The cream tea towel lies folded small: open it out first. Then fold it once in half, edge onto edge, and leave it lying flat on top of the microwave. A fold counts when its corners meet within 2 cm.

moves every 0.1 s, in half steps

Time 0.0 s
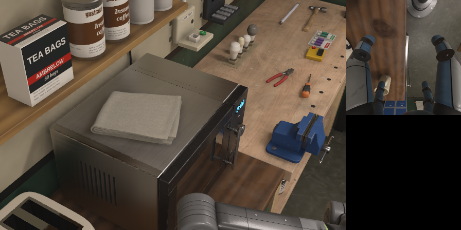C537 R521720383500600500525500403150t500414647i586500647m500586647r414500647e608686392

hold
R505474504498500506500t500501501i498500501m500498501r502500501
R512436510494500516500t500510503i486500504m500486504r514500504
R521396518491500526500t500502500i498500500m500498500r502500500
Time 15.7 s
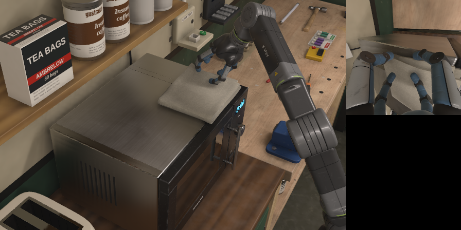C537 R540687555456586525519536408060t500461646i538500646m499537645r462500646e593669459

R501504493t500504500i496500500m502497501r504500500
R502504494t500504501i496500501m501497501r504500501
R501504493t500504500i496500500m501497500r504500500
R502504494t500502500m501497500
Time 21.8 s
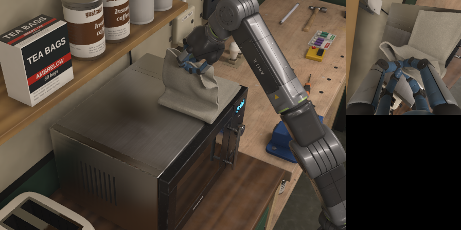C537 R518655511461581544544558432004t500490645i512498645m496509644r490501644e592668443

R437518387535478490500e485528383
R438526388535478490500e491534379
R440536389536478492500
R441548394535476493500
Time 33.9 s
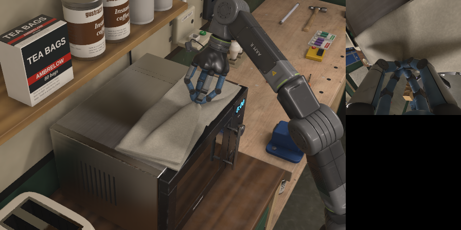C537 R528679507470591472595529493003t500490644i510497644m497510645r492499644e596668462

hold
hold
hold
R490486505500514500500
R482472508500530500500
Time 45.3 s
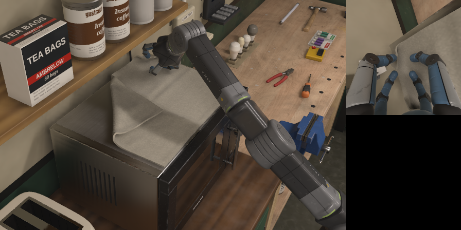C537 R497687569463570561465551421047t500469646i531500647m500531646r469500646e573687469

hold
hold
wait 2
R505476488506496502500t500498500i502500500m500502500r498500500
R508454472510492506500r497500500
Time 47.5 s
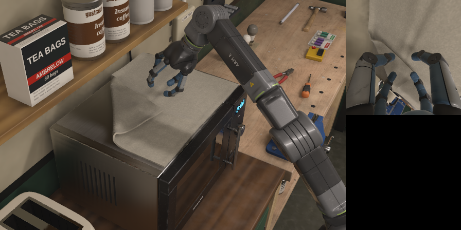C537 R502680523452587508552535422055t500464646i535500647m500536647r464500647e585674462

R510528424497454485500
R508536436499460486500
R505542454498472490500
R504540474
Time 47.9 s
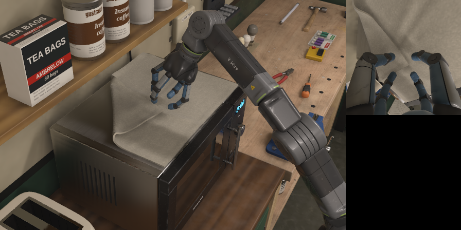C537 R503685513458591497570530435055t500464646i535500647m500536647r464500647e586672458

R502530489
R497518497
R474508496
R447502491500502500500
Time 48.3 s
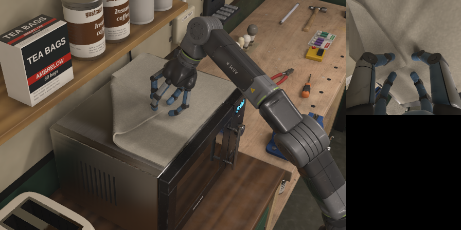C537 R503688511459591495572529437055t500464646i535500647m500536647r464500647e587672456

R421500487499504507500
R407500485498504514500i498500499m500499500r501500500
R400500484497504521500t500501500i499500500
R398498483496504529500t500502500i498500500m500498500r502500500
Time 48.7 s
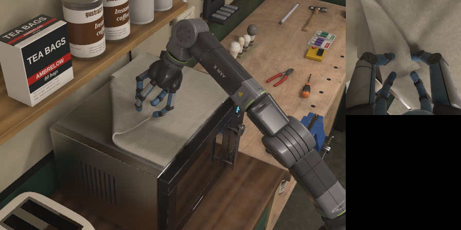C537 R493688510456590496570531436055t500464646i535500647m500536647r465500647e580677461

R397496482497504531500t500504499i494500498m500494498r506500498
R401496483497504534500t500501500i499500500m500499500r501500500
R425496488
R456500493
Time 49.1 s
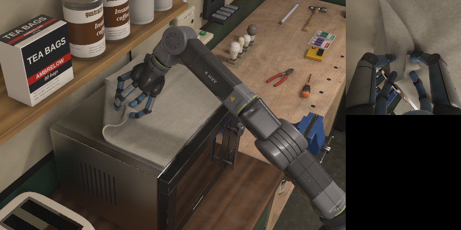C537 R476688507442581495563541434050t500467646i532500646m500533646r467500646e577680462

R481500497499502507500
hold
hold
hold
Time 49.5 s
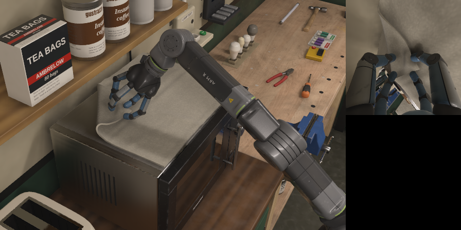C537 R474688507439579496561543433051t500467646i533500647m500533646r467500647e577680461

hold
R474498496499502510500i499500500
R450498491500502518500t500503499i494500498m500494498r506500498
R427500487499504526500t500502500i499500500m500498500r502500500
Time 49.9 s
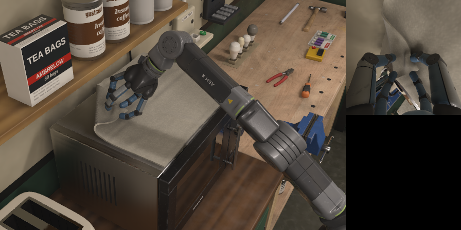C537 R470687506435576496558546433047t500468646i530500646m500531646r469500646e576681461

R418502485499504528500t500504499i494500498m500494498r506500498
R415502485498504530500t500510497i485500495m500486495r514500495
R418502487498504527500t500501500i499500500m500499500r501500500
R437500490499502520500t500505499i493500498m500493498r507500498
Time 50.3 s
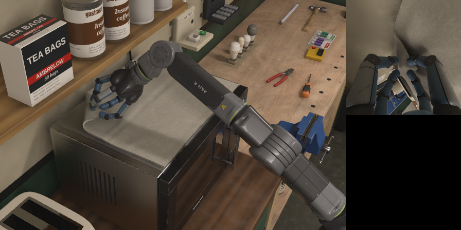C537 R457687504425566497550553431035t500473645i523500644m500524644r476500644e574683460

R463500494499502513500t500495502i509500503m500508503r492500503
hold
hold
Rm500503501r497500501
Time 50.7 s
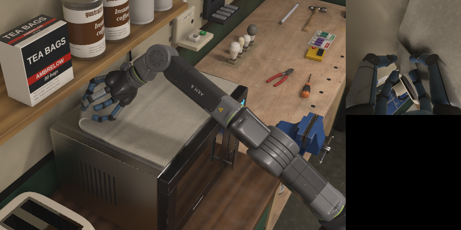C537 R454687504423563497548555431044t500470646i530500646m500530646r470500646e573684460

hold
hold
R474498496499502513500
R451496492499502523500t500503499i495500499m500495499r505500499
R428496485499502531500t500501500i499500500m500499500r501500500
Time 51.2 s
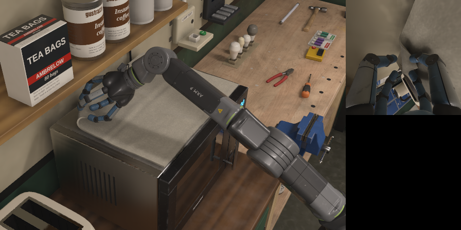C537 R450687503419559497544557431042t500471646i528500646m500528646r472500646e572684459

R420496486500504534500t500505499i493500498m500493498r507500498
R415496485498504536500t500500501i501500501m500501501r499500501
R417496486498504533500
R440498490499504526500m500503501r497500501
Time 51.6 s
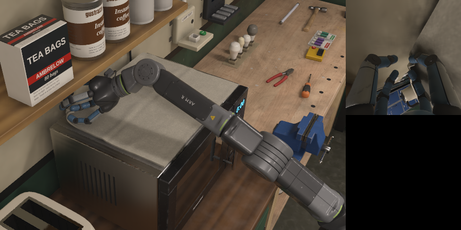C537 R438686501410544498533563430040t500472647i528500647m500528647r472500647e569688458

R464498495
hold
hold
hold
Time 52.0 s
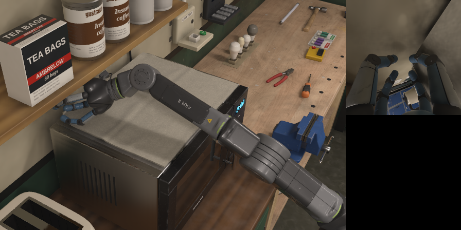C537 R434686500408540499529565429041t500471647i529500647m500529647r471500647e568689458

hold
R501478498500500503500
R508458499502500504500t500499500i501500500m500501500r499500500
R541448511501504498500
R578454526499510489500t500498500i502500500m500502500r498500500
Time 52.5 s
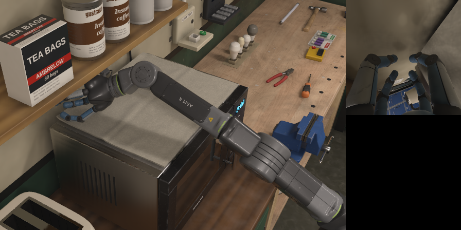C537 R435682500408539499528565430042t500471647i529500647m500529647r471500647e569688459

R610462537497516482500e567424460
R629472546497520479500t500498500i502500500m500502500r498500500
R635478558497524476500t500498500i502500500r498500500
R633486570495526475500t500498500i502500500m500502500r498500500
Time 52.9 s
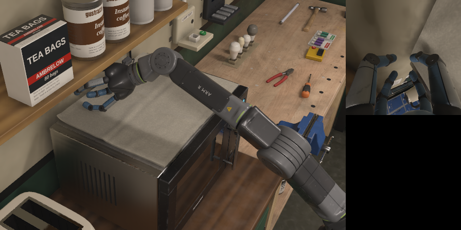C537 R452676507412547507527562427047t500468647i531500647m500531647r468500647e579677453

R629490580495530472500t500498500i502500500m500502500r498500500
R625492585494532471500t500498500i502500500m500502500r498500500
R625492585492532469500t500498500i502500500m500502500r498500500
R624492586492532469500t500498500i502500500m500502500r498500500
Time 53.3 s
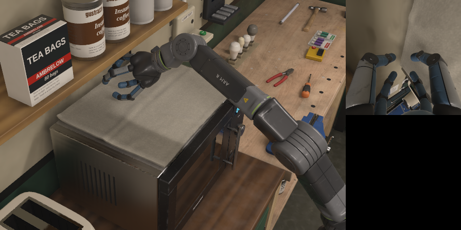C537 R469675517420557517524557422051t500466647i533500647m500533647r466500647e585672451

R624494589494532471500t500498500i502500500m500502500r498500500
R620496591494530474500t500498500i502500500m500502500r498500500
R612502600494526476500i502500500m500502500r498500500
R600510611494520482500t500498500i502500500m500502500r498500500
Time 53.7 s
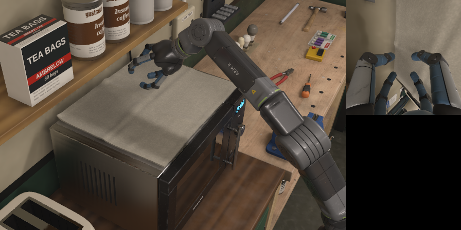C537 R490675532433569527518551416056t500464647i536500647m500536647r464500647e587671454

R594516618493516486500
R588520621494514489500i502500500m500502500r498500500
R588520624495514490500r499500500
R587522623495514490500t500499500r499500500
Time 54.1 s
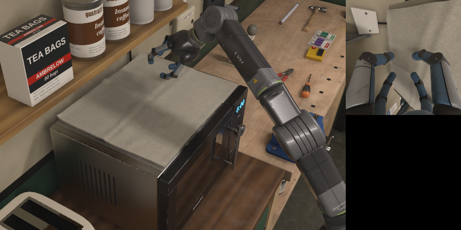C537 R503677550441575530515547413060t500462647i538500647m500538647r462500647e587673464

R587520626495514490500m500501500r499500500
R582520619495512490500
R563516589
hold
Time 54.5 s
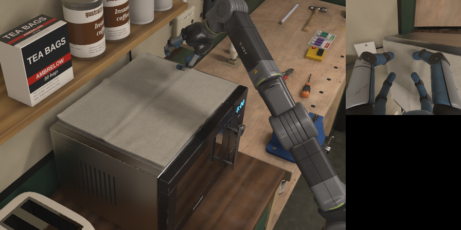C537 R516680567446578532511544411061t500461647i538500647m500539647r461500647e587678477

R517504523
hold
hold
hold
